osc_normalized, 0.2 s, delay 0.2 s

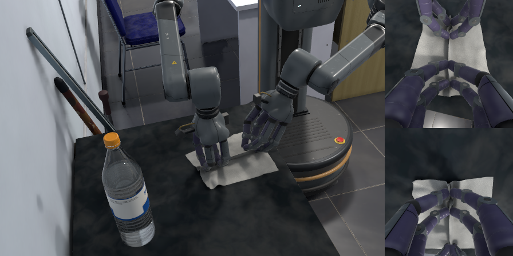R 650 -535 23, 0 0 -100, -98 -19 0, 0, tips 22 -6 176, 22 11 176, -22 9 176, -22 -7 176. L 624 -407 33, 11 -57 -82, -98 -20 0, 0, tips 22 4 177, 22 -8 178, -22 -8 176, -22 11 177. Camera 1479 -692 817, -78 11 -62, 21 97 -10

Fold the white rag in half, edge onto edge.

[0.000, 0.000, 0.042, 0.000, 0.000, 0.000, 1.00, 0.000, 0.000, 0.000, 0.000, 0.000, 0.000, 0.000, 0.000, 0.000, 0.000, 0.000, 0.000, 0.000, -0.001, 0.047, 0.000, 0.000, 0.000, 1.00, 0.000, 0.000, 0.000, 0.000, 0.000, 0.000, 0.000, 0.000, 0.000, 0.000, 0.000, 0.000]
